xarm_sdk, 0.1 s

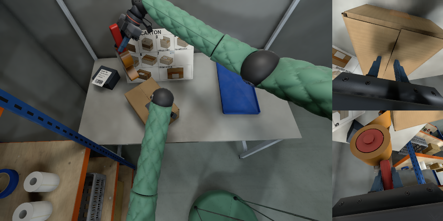R 1026 62 337, -2 74 -67, -100 -5 -3, 22. L 793 36 119, 43 2 -90, -5 100 0, 35. Base. Camera 414 157 845, 40 -19 -90, -52 -85 -6
right.set_servo_cartesian([1025.9, 61.7, 337.2, -177.8, 47.6, -85.5])
right.set_gripper_position(169)
left.set_servo_cartesian([793.0, 36.5, 119.1, -179.8, 25.3, -176.8])
left.set_gripper_position(273)
base.move(0.0, 0.0, 0.0)

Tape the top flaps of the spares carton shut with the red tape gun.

right.set_servo_cartesian([1024.1, 61.5, 309.2, -178.4, 48.0, -85.9])
right.set_gripper_position(10)
left.set_servo_cartesian([792.7, 37.3, 110.6, -179.9, 25.0, -176.9])
left.set_gripper_position(274)
